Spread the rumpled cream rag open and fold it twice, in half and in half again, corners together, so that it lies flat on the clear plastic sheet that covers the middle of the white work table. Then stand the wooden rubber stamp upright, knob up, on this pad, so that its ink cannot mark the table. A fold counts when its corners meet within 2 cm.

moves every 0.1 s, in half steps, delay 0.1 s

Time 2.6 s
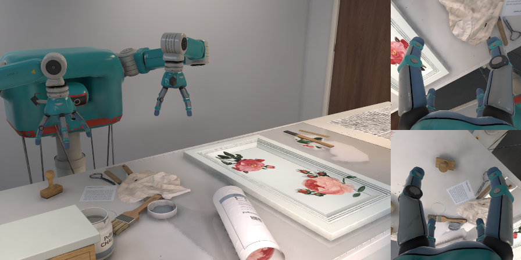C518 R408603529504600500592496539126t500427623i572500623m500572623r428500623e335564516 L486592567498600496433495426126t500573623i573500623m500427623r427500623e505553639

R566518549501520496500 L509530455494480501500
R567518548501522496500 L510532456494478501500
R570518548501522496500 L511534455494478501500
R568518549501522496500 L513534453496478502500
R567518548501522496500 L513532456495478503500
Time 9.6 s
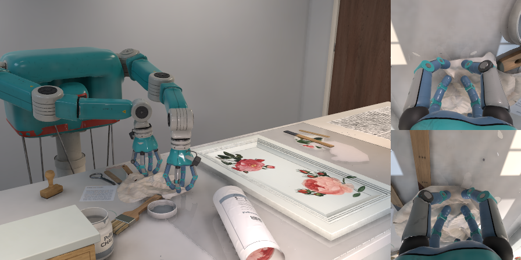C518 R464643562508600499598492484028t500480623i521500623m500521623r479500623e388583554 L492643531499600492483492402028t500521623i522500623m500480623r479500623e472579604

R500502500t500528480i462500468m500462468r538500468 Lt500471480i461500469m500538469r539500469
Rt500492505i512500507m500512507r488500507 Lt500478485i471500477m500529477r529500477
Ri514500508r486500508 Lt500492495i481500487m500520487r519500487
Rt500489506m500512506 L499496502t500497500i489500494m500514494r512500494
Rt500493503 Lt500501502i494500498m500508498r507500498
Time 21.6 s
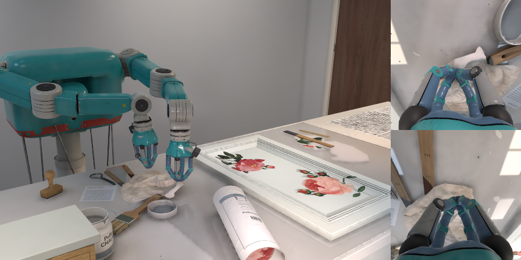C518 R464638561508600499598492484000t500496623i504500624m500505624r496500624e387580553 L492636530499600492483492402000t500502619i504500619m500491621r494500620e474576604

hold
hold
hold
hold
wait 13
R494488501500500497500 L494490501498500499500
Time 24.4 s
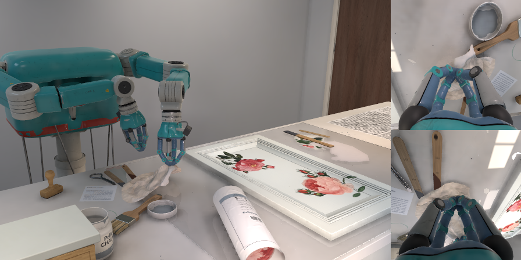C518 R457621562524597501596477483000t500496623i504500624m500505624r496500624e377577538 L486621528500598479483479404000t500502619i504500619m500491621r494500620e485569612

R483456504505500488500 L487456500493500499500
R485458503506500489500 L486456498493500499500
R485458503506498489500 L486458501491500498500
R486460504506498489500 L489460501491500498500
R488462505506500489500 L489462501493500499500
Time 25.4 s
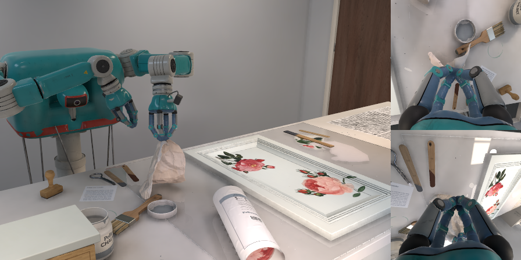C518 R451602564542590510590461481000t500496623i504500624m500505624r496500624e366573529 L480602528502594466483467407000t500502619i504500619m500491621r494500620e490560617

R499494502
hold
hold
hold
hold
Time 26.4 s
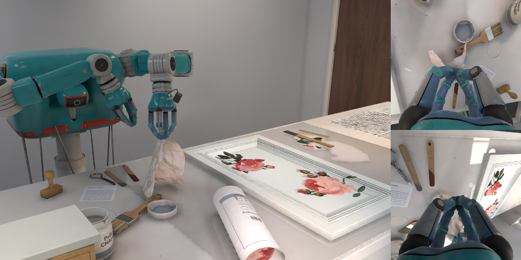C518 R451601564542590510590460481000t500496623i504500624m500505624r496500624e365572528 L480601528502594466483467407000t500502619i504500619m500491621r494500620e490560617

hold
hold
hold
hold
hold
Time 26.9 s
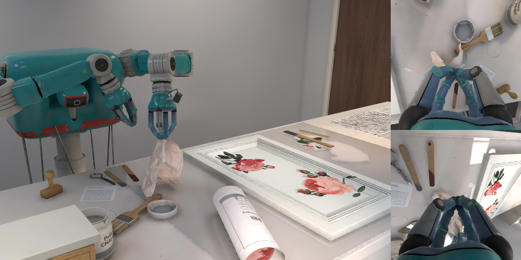C518 R451601564542590510590460481000t500496623i504500624m500505624r496500624e365572528 L480601528502594466483467407000t500502619i504500619m500491621r494500620e490560617

hold
hold
hold
hold
hold
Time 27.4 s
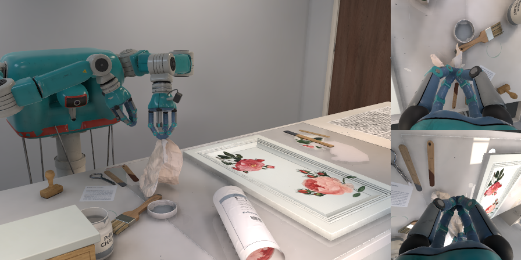C518 R451601564542590510590460481000t500496623i504500624m500505624r496500624e365572528 L480601528502594466483467407000t500502619i504500618m500491621r494500620e490560617

hold
hold
hold
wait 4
R496498502498500499500i462500460m500460459
R493498502t500516489i473500478m500471477r527500478
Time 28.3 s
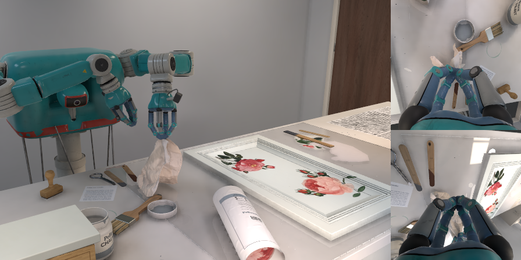C518 R451601564542590510590460481000t500496623i504500624m500505624r496500624e365572528 L480601528502594466483467407000t500502619i504500618m500491621r494500620e490560617

R490498502496500499500t500482506i508500502m500507501r492500502
R487496503494502501500t500443504i552500504m500551504r448500504
R487496503494502501500t500438501i567500499m500566499r432500499
R486496501493502499500t500450494i558500496m500557496r442500496
R484498500493502499500
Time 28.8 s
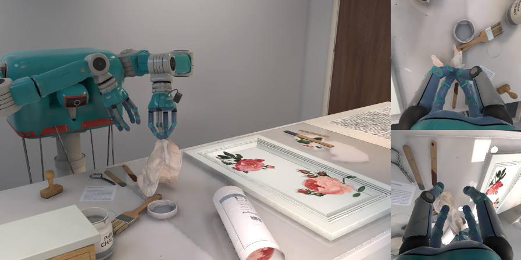C518 R449601564543590507589459482078t500450630i541500630m500542631r459500630e364572527 L480601528502594466483467407000t500502619i504500618m500491621r494500620e490560617

R484498500494500498500
R486498501494500498500
R486496501494502501500
R489496501
R492498504497500500500
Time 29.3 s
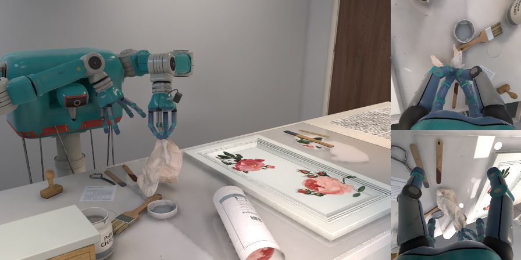C518 R445601563544590501589457483126t500427623i572500623m500572624r428500623e362571526 L480601528502594466483467407000t500502619i504500618m500491621r494500620e490560617

R495498503
R499496502498500499500
R499496502
hold
hold
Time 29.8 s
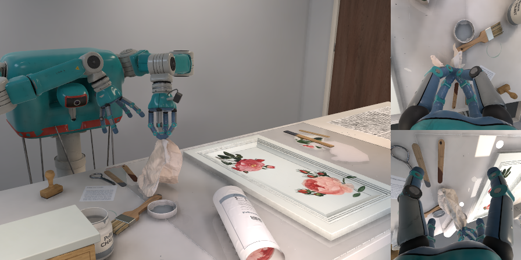C518 R444601563544590499589456484126t500427623i572500623m500573623r428500623e361571526 L480601528502594466483467407000t500502619i504500618m500491621r494500620e490560617

L499486502498500499500
L500476503497500497500
L499466504497500497500
L498464506496500499500
L499466504
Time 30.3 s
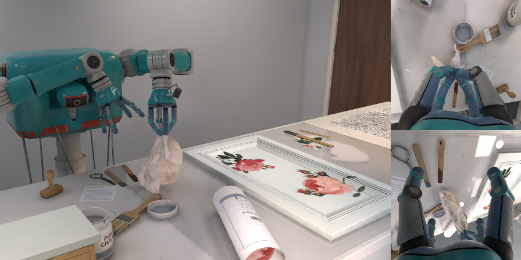C518 R444601563544590499589457484126t500427623i572500623m500573623r428500623e361571526 L480597528503593465482466408000t500502619i504500618m500491621r494500620e490558618

L499472504498500499500
L497482503
hold
hold
hold
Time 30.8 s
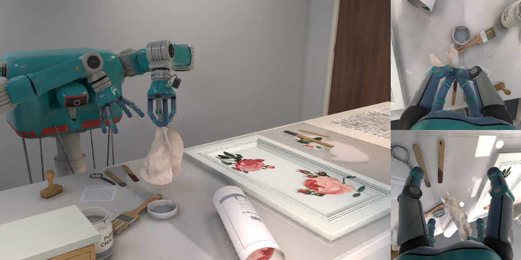C518 R444601563544590499589457484126t500427623i572500623m500573623r428500623e361571526 L480592528504593463482464408000t500502619i504500618m500491621r494500620e491555618

hold
hold
hold
hold
hold
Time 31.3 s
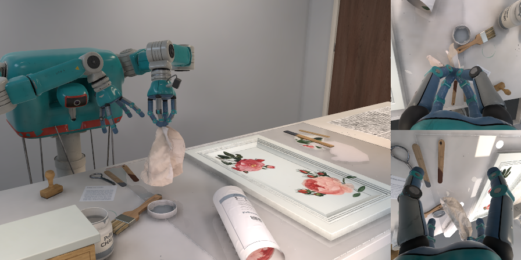C518 R444601563544590499589457484126t500427623i572500623m500573623r428500623e361571526 L480592528504593463482464408000t500502619i504500618m500491621r494500620e491555618

hold
hold
hold
hold
hold
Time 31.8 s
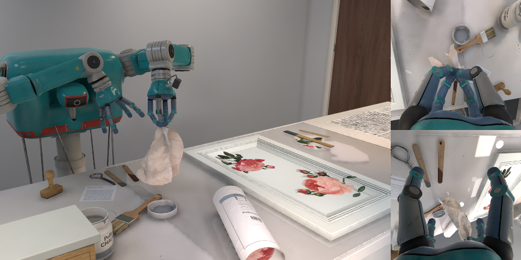C518 R444601563544590499589457484126t500427623i572500623m500573623r428500623e361571526 L480592528504593463482464408000t500502619i504500618m500491621r494500620e491555618

hold
L501488506496500499500
L502478510494498498500
L503470513494498498500
L503464513493500496500
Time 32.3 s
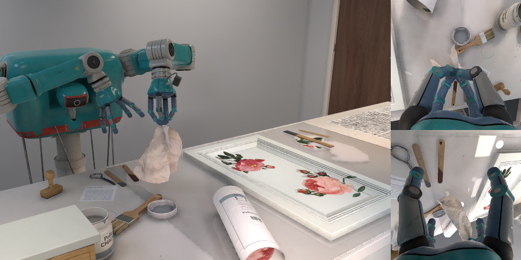C518 R444601563544590499589457484126t500427623i572500623m500573623r428500623e361571526 L480590529505592461483462409000t500502619i504500618m500491621r494500620e492554620

L503460513491500495500
L504458514491500495500
L502458517493500496500
L502458517493500496500
L500462516493500496500
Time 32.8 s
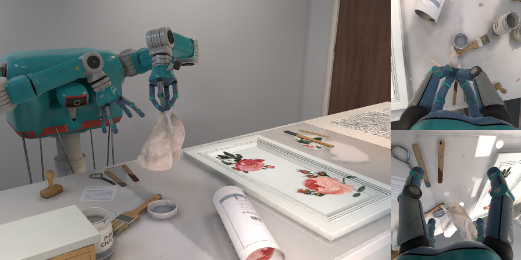C518 R444601563544590499589457484126t500427623i572500623m500573623r428500623e361571526 L482580532508588454481456412000t500502619i504500618m500491621r494500620e495550625

L500464513493498496500
L500470510493498496500
L501476508494500498500
L501486506
hold
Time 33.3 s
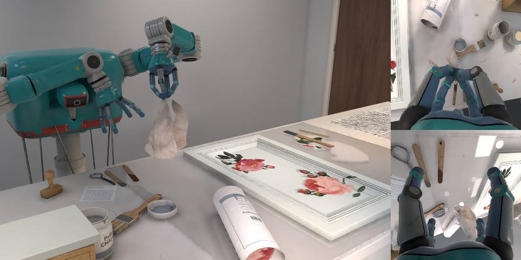C518 R444601563544590499589457484126t500427623i572500623m500573623r428500623e361571526 L482571535511585448481451415000t500502619i504500618m500491621r494500620e497547629

hold
hold
hold
hold
hold
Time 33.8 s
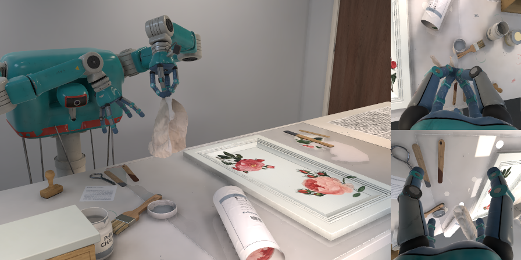C518 R444601563544590499589457484126t500427623i572500623m500573623r428500623e361571526 L482571535511585448481451415000t500502619i504500618m500491621r494500620e497547629

hold
hold
hold
hold
hold
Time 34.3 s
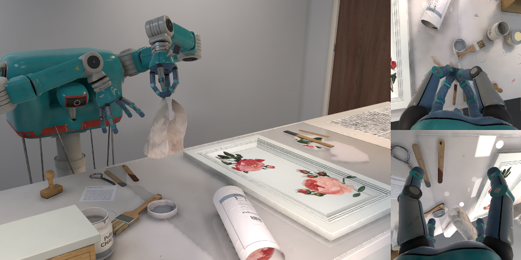C518 R444601563544590499589457484126t500427623i572500623m500573623r428500623e361571526 L482571535511585448481451415000t500502619i504500618m500491621r494500620e497547629

hold
hold
hold
hold
hold
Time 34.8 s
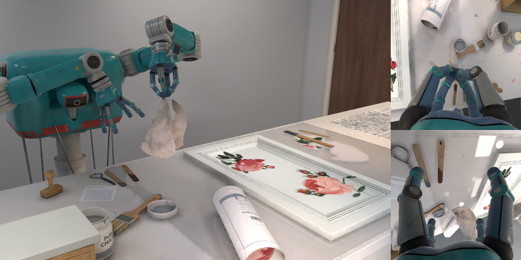C518 R444601563544590499589457484126t500427623i572500623m500573623r428500623e361571526 L482571535511585448481451415000t500502619i504500618m500491621r494500620e497547629

hold
hold
hold
hold
hold
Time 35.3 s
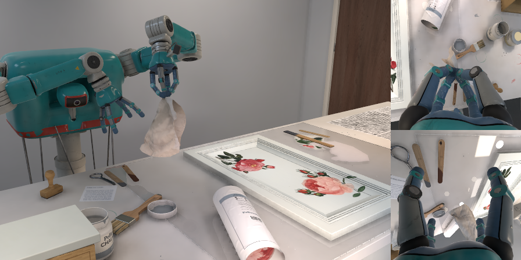C518 R444601563544590499589457484126t500427623i572500623m500573623r428500623e361571526 L482571535511585448481451415000t500502619i504500618m500491621r494500620e497547629

hold
hold
hold
hold
hold
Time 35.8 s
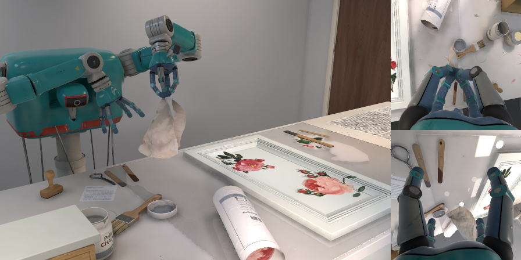C518 R444601563544590499589457484126t500427623i572500623m500573623r428500623e361571526 L482571535511585448481451415000t500502619i504500618m500491621r494500620e497547629

hold
hold
hold
hold
hold
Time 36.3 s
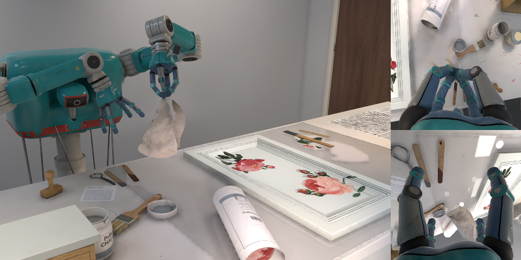C518 R444601563544590499589457484126t500427623i572500623m500573623r428500623e361571526 L482571535511585448481451415000t500502619i504500618m500491621r494500620e497547629

hold
hold
hold
hold
hold
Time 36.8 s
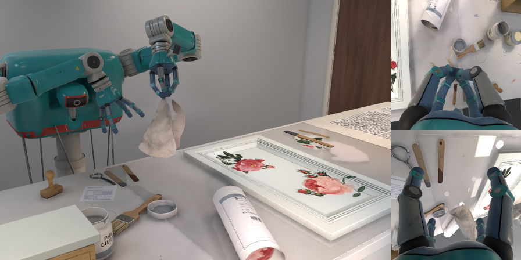C518 R444601563544590499589457484126t500427623i572500623m500573623r428500623e361571526 L482571535511585448481451415000t500502619i504500618m500491621r494500620e497547629

hold
hold
hold
hold
hold
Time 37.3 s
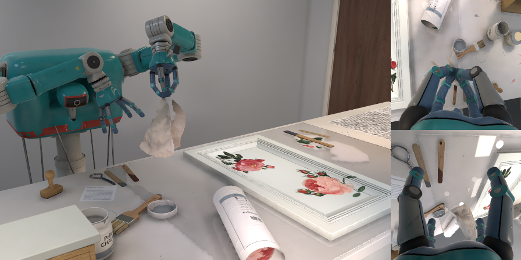C518 R444601563544590499589457484126t500427623i572500623m500573623r428500623e361571526 L482571535511585448481451415000t500502619i504500618m500491621r494500620e497547629

hold
hold
hold
hold
hold
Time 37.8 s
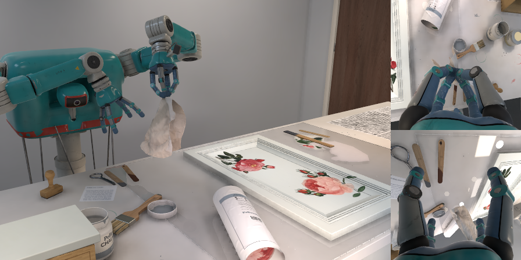C518 R444601563544590499589457484126t500427623i572500623m500573623r428500623e361571526 L482571535511585448481451415000t500502619i504500618m500491621r494500620e497547629

hold
hold
hold
hold
hold
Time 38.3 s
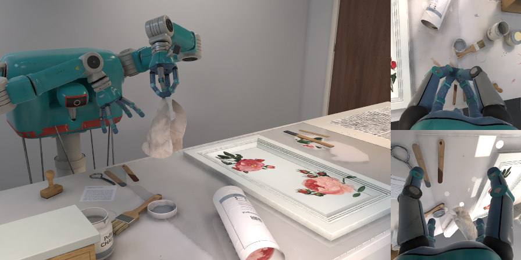C518 R444601563544590499589457484126t500427623i572500623m500573623r428500623e361571526 L482571535511585448481451415000t500502619i504500618m500491621r494500620e497547629

hold
hold
hold
hold
hold
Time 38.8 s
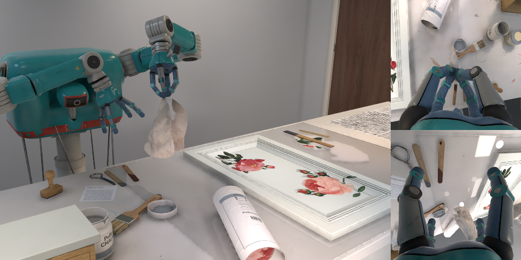C518 R444601563544590499589457484126t500427623i572500623m500573623r428500623e361571526 L482571535511585448481451415000t500502619i504500618m500491621r494500620e497547629

hold
hold
hold
hold
hold
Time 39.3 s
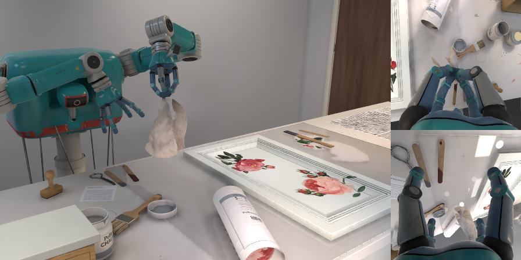C518 R444601563544590499589457484126t500427623i572500623m500573623r428500623e361571526 L482571535511585448481451415000t500502619i504500618m500491621r494500620e497547629

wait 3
R499498502
R499498502501502498500 L500496503499496502500
R499500502501504496500 L500498503499490504500
R499500502501504496500 L500498503501488506500
R497500503501504496500 L502498504501486506500i468500466
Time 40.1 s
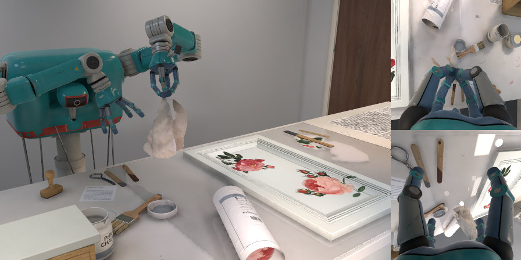C518 R444601563546589499587455482126t500427623i572500623m500573623r428500623e361571525 L482571535512585449486450414000t500502619i503500618m500491621r494500620e497547629

R497498503502506494500 L501498506499484507500
R499498502502506494500 L501500506499484507500
R499500502501506493500 L501500506501482508500
R499500502501506493500 L502500504500482510500
R499502502502506494500 L502498504500480510500
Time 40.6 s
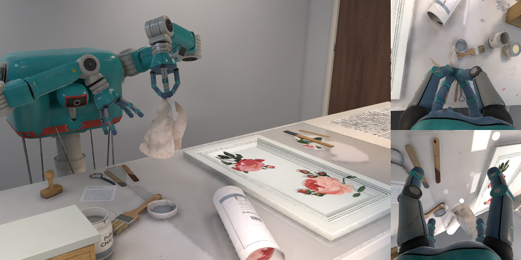C518 R444602564550586498584451476126t500427623i572500623m500573623r428500623e359573525 L483572536513586451503450413000t500502619i503500618m500491621r494500620e497547629

R499502502504506493500 L501500506500478510500
R499500502502508491500 L501500506500478510500
R499500502502508491500 L501500506498478512500
R500502503502508491500 L503500505498478512500
R500502503503508490500 L503500505500476513500
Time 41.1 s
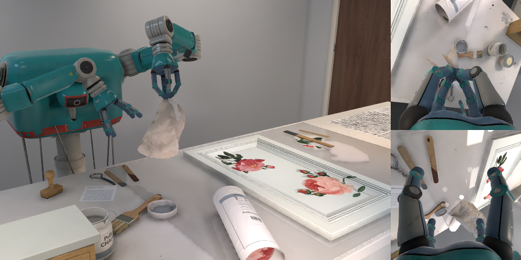C518 R444603563556583496578445469126t500427623i572500623m500573623r428500623e357576524 L484573537514587453526451417000t500502619i503500618m500491621r494500620e497547629

R499502502503508490500 L503500505500474513500
R499502502503508490500 L502500504500474513500
R500502503503510490500 L501502506500474513500
R500504503503510490500 L501502506500472513500
R500504503503510490500 L501500506500472513500
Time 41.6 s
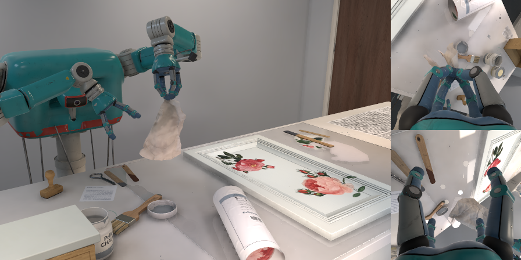C518 R445604563564577494569439461126t500427623i572500623m500573623r428500623e355580523 L485574539514589456552455427000t500502619i503500618m500491621r494500620e497547628

R500504503503510490500e494510501 L502500504500472516500
R500504503503510490500 L503500505500470516500
R500504500503510490500 L505500507498470514500
R500504503503510490500 L504502508498470514500
R503504503502510488500 L504502508500470516500
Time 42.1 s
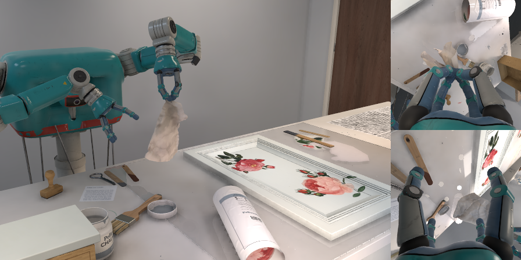C518 R445606563570571490559434453126t500427623i572500623m500573623r428500623e354585524 L486575540514590460576464445000t500502619i503500618m500491621r494500620e497547628

R503504503502510488500 L503502505500470516500
R500504503505510488500 L502502504500470516500
R500504503505510488500 L501502506498470514500
R500504503503510490500 L502502507498468514500
R500504503502510488500 L504502508500468513500
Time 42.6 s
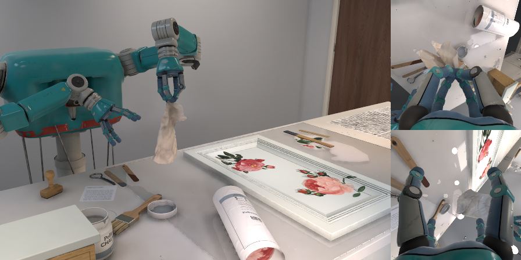C518 R446608564576563485546431445126t500427623i572500623m500573623r428500623e353591525 L487577541511592463593476470000t500502619i503500618m500491621r494500620e497548628

R502504504503510487500 L503502505501468511500
R502506504505510488500 L502502504501468511500
R502506501503510487500 L503502505500466510500
R503504500500508487500 L502502507501466508500
R503504503502508488500 L502502507501468508500
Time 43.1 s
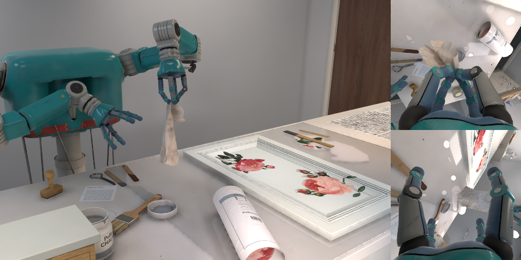C518 R447610564581554479533428439126t500427623i572500623m500573623r428500623e352598527 L488578543513594467599487501000t500502619i503500618m500491621r494500620e497549627

R503504503503508487500 L502502504500470510500
R504504501503508487500 L503502505500468510500
R506504499502508486500 L502500507500468510500
R506504499500508487500 L501500506500470510500
R504504501502508488500 L502500504501470508500
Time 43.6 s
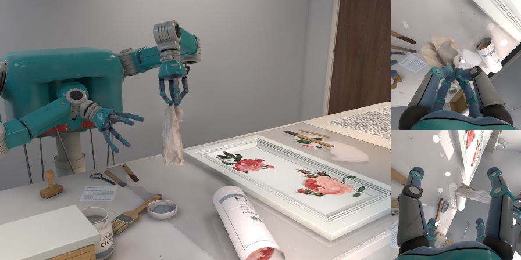C518 R449612563586544474519426436126t500427623i572500623m500573623r428500623e351605530 L489580544513595471595496531000t500502619i503500618m500491621r494500621e496549627

R504504501503508487500e497518510 L503502505501470508500
R504502501503508487500 L501500506501472508500
R507504501502506488500 L501500506500472510500
R507504501500506490500 L502500504500472510500
R507504501500506490500 L503502505501474508500m500538460
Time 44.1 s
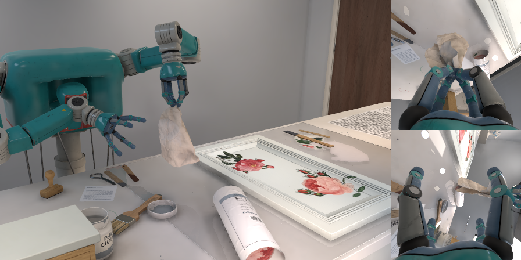C518 R451613563588535468506426433126t500427623i572500623m500573623r428500623e350611534 L489581545512596475583504556000t500502619i503500618m500491621r494500621e496549626

R506504502502506488500 L501502506499474507500
R504504501502506488500 L501500506499476507500
R504504501502506491500 L502498504499476507500
R507502501502506491500 L502500504501476506500
R507502501502506491500 L500500503501478506500
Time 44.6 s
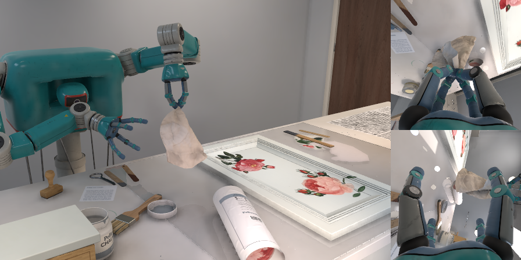C518 R452615563589528464495427432126t500427623i572500623m500573623r428500623e350616538 L490582546511597478566510574000t500502619i503500618m500492621r494500621e496550626

R504502501502506491500 L499500504499480507500
R504502501501504493500 L499500504499482507500
R504502501501504493500 L502500504501482506500
R503502500501504493500 L500498503501484506500
R503502500501504493500 L500498503499486504500
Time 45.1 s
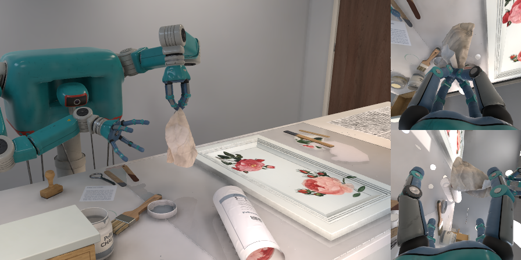C518 R454617562589521460486429431126t500427623i572500623m500573623r428500623e350620541 L490584546509598480551513585000t500502619i503500618m500492621r494500621e496551626

R504500501499504494500 L500500503500486503500m500538461
R503500503501504496500 L500498503500488503500
L500496503500494503500
hold
hold
